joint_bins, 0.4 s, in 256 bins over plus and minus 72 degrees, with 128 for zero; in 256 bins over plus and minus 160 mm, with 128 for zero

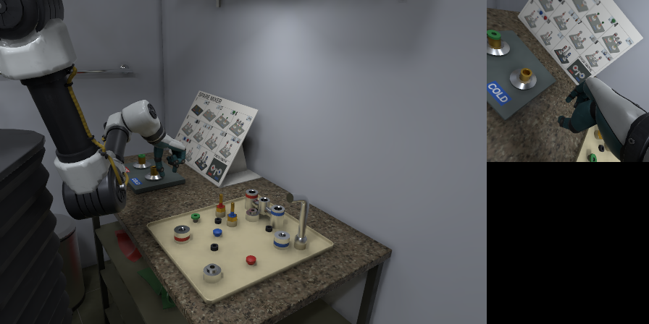R joints 3 11 102 -15 -79 46, 441 -359 95, 1 0 -100, 71 -70 0, 20, tips 15 22 125, 15 71 126, 7 43 74, -10 40 66, -21 39 60. Torso joints 460. Base. Camera -567 -432 512, 92 -15 -36, -14 -99 5

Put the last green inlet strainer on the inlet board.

104 146 146 132 114 166 52 128 128 128 128 128 128 128 128 128 128 128 128 128 128 128 128 128 128 128
